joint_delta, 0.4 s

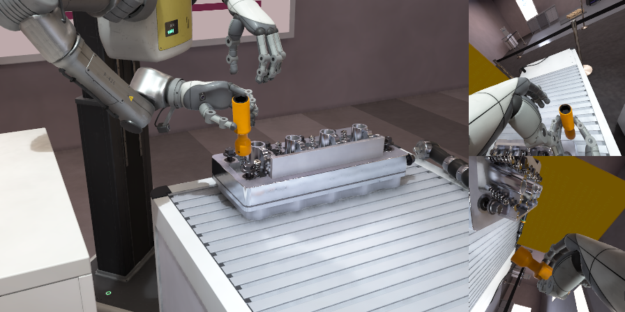R joints 38 99 -98 134 -64 -68 66, 477 -420 259, 81 -54 -23, 58 79 16, 29, tips 15 27 134, 25 72 135, 6 72 135, -11 72 131. L joints 111 -7 -68 57 -110 74 -110, 482 -399 360, -8 -9 -99, -93 37 4, 62, tips 12 -12 134, 25 -90 135, 6 -90 135, -11 -91 131. Torso joints 742. Camera 820 -1368 612, -33 86 -39, 94 35 -1

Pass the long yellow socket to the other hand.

R482501496442344517472486t501536486i498480493m500488495r500495499 L527481490501487497469499t500500500i500500500m500500500
